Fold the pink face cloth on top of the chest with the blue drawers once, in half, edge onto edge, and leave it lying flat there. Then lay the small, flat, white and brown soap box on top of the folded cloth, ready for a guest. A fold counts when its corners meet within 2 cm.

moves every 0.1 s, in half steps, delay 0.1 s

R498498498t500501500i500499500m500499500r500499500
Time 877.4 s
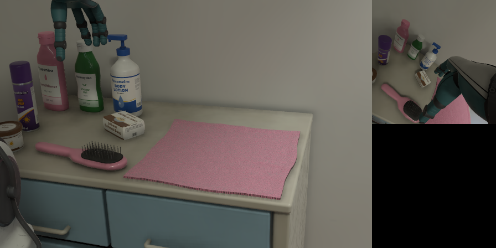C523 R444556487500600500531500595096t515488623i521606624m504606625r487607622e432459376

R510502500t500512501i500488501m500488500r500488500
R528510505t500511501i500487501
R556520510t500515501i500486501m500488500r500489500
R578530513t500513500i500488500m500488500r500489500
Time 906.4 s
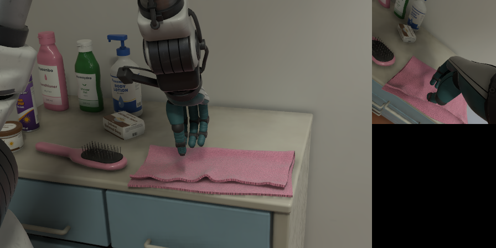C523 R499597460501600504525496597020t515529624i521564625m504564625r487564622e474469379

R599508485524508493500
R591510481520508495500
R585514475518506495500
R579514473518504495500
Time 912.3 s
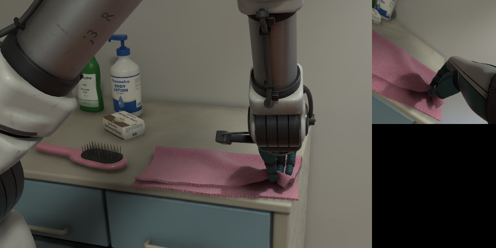C523 R533608452507596527523472593004t516539625i520558626m503557626r487557622e503487364

R494476486t499480499i502516499m501517499r501514500
R494470492t500489499i501508499m500508499r501508499
R484466501t500497500i500502500m500502500
R469462515498500502500t500501500
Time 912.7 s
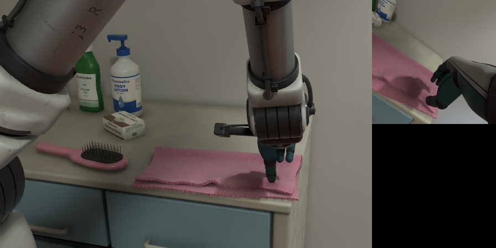C523 R532603451507596527524472593037t515520624i522573625m504573625r488572621e499484361

R451470526492498502500
R437484536486498504500t500501500
R425498544480496503500
R422506545478496505500
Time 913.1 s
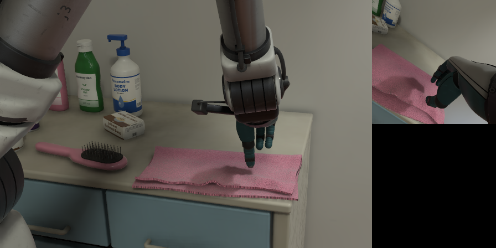C523 R521600457504598518523482596035t515522624i521572625m504572625r488572621e491477370

R422508545478498505500
R425510544480498503500
R435506538482498503500
R451504528486498504500
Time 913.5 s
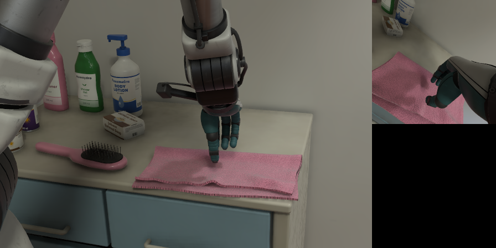C523 R506602466501600503521497598035t515522624i521572625m504572625r488572621e483474385

R474500513
R486498506498498500500
hold
hold
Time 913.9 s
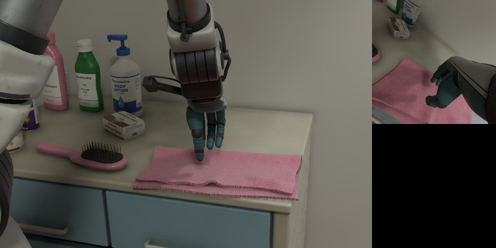C523 R502603468500600500521500598035t515522624i521572625m504572625r488572621e481474387

R498520500
R498540502
R498544502
R498530500500502498500
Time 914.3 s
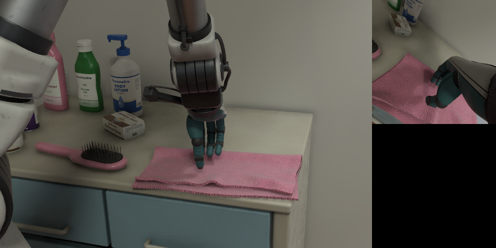C523 R502609468499600500521500598035t515522624i521572625m504572625r488572621e483476394

R494520506
R492510514500504498500
R491502522500506500500
R487500526500508500500
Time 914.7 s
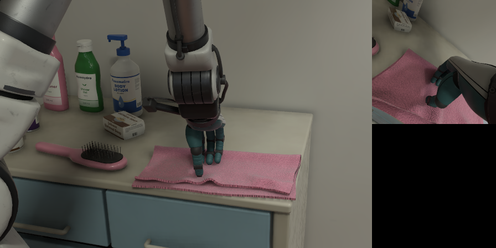C523 R502612471500600500523500597035t515522624i521571625m504571625r488572621e481477400

R487500526500508500500
R487498524500506500500m500501501
R492500514
R494500506t500501501
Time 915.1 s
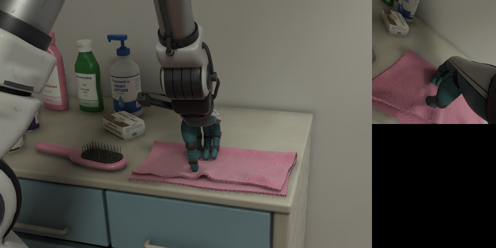C523 R500612476500600500528500596034t515522624i521571625m504571625r488572621e478477405

hold
hold
R498476498t501501500
R496452500500502500500i500502500
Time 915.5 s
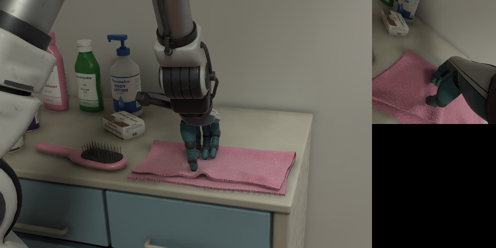C523 R500611476500600500527500596034t514522625i521571625m504571625r488572621e477477404

R492434506500504500500i500501500
R485434516500506500500
R473446529500512500500i500499500
R460466545500516500500
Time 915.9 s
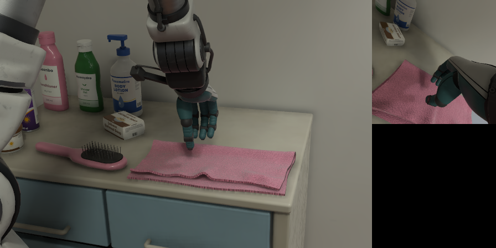C523 R497599479500600500532500595034t515523625i521572625m504572626r488572621e469471399

R454480551500518500500
R454488551500518498500
R454492551500520498500
R454494551500520498500
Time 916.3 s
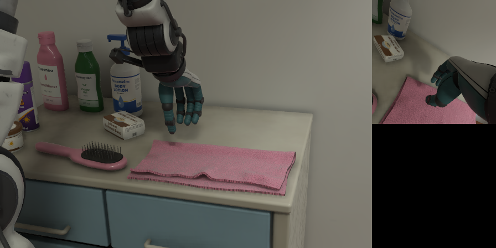C523 R488597490500600500544500590034t515523625i521571625m504572626r488572621e452470411

R454494553500520500500
R454494553500520500500
R452494554500522498500
R444492562500524498500
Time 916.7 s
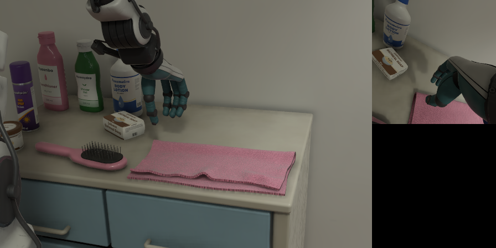C523 R480596501499600500558500582034t515523625i521571625m504572626r488572621e433474422

R440492568500524498500
R435492576500526498500
R431492578500528498500
R431492576500528498500
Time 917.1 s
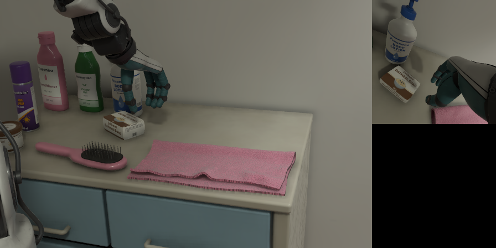C523 R467595516499600500572500570034t515523625i521571625m504572626r488572621e407484433

R444494564500524498500
R460494547500518498500
R477496525500512500500
R490496510
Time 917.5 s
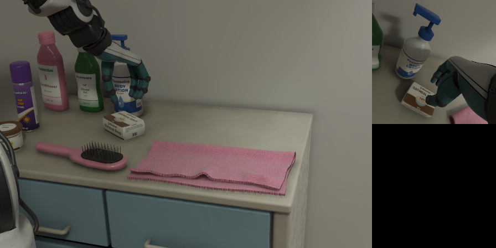C523 R459594527500600500581500559034t515523625i521571625m504572626r488572621e393495438

hold
hold
R500498498
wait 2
R502498498
hold
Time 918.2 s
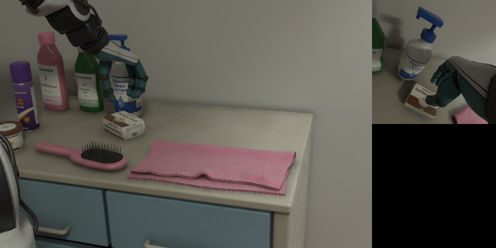C523 R458594527500600500581500559034t515523625i521571625m504572626r488572621e392496438

hold
hold
R500516496500496500500t500493500i500506500m500506500r500506500
R500536494500494500500t500481500i500518500m500516500r500515501
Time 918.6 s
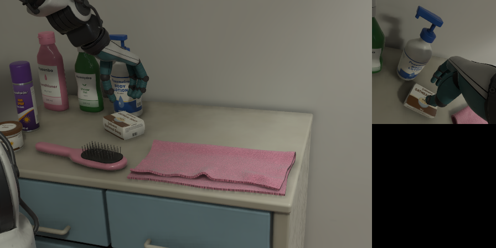C523 R458596527500600500580500559036t515522625i521572625m504573626r488573621e393496439

R500548494t500474500i500524500m500524500r500524500
R498546496500496498500i500519500m500518500r500518501
R498546496t500489499i500510499m500511499r500512499
R500542496m500504499
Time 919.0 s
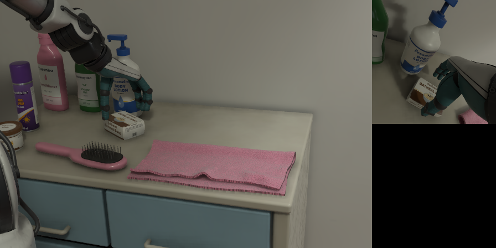C523 R459606527501600500579500562084t515497625i521596626m504595626r488596622e394499443

R500540498
R500530500i500501500
R498516498
hold
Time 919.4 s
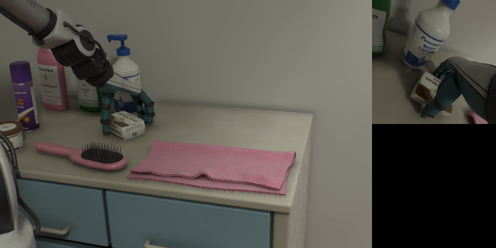C523 R459613527500600500579500562086t515496624i521597625m504597625r488598621e394503446

R500498498
hold
Rt500505500i500494500m500495500r500494500
hold
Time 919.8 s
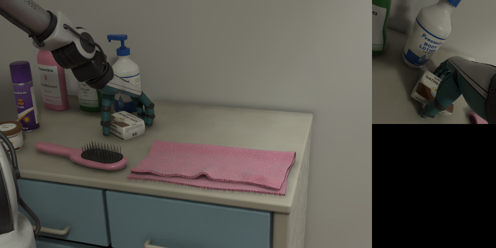C523 R459613527500600500579500562085t515497624i521596625m504597625r488597621e394503446

Rt500505500i500494500m500495500r500494500
Rt500505500i500494500m500495500r500494500
Rt500505500i500494500m500495500r500494500
Rt500505500i500494500m500495500r500494500
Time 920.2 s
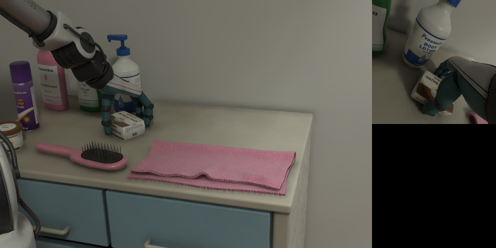C523 R459613527500600500579500562070t515503624i521588625m504590625r488589621e394503446

Rt500499500i500494500m500495500r500495500
Ri500494500m500495500r500495500
Ri500495500m500495500r500495500
Ri500495500m500495500r500495500
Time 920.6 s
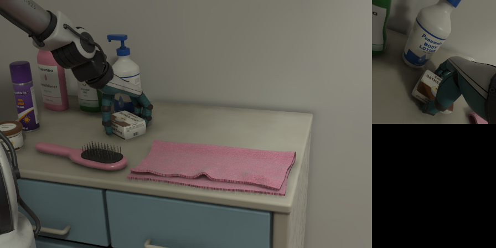C523 R459613527500600500579500562065t515503624i521581625m504584625r488582621e394503446

Ri500495500m500495500r500495500
Ri500495500m500495500r500495500
Ri500499500m500495500r500495500
Ri500501500m500495500r500495500
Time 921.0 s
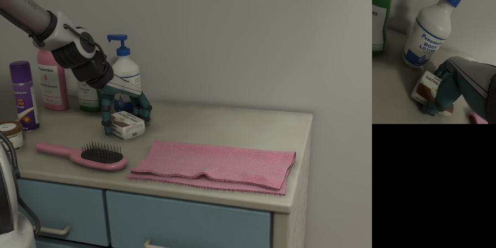C523 R459613527500600500579500562061t515502624i521577625m504578625r488577621e394503446

Rm500495500r500501500
Rt500502500i500499500m499500500r500501500
Rt500514500i500493499m500498499r500499500
Rt501526499i500487498m500495498r500497500
Rt501533497i500484497m501491498r500496500
